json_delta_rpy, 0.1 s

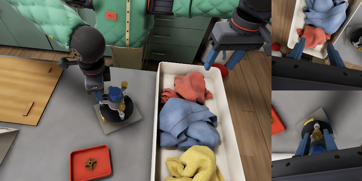R 688 27 983, -1 0 -100, -97 -24 0, 34. L 648 378 1132, -1 0 -100, 17 -99 0, 56. Base. Camera 1002 172 1470, -57 -4 -82, -11 99 3

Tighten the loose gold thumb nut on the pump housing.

{"right": {"position": {"x": -0.2, "y": 0.1, "z": 8.3}}}
